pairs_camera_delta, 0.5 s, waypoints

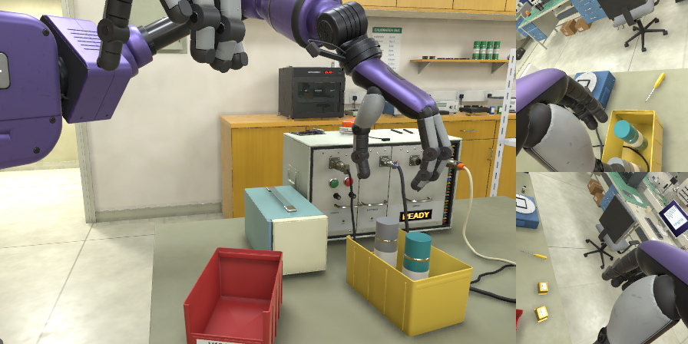R -115 -146 481, 0 97 24, 85 12 -51, 168, tips 26 -18 216, 37 182 218, 7 183 219, -22 184 213, -49 181 180. L 282 3 841, -4 96 27, -84 -18 51, 87, tips 27 -25 218, 37 -139 219, 7 -139 219, -22 -140 213, -48 -144 191. Camera 503, 0 -97 -24

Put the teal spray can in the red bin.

R: position x=-1 y=+0 z=+0 rotation rx=+0.1 ry=-0.1 rz=+0.1 | L: position x=+51 y=+50 z=-33 rotation rx=-1.9 ry=+0.0 rz=-2.6 grip=+1 thumb thumb_x=+0 thumb_y=+0 thumb_z=+0 index index_x=+0 index_y=-1 index_z=+0 middle middle_x=+0 middle_y=-1 middle_z=+0 ring ring_x=+0 ring_y=+0 ring_z=+0 little little_x=+0 little_y=+0 little_z=+0
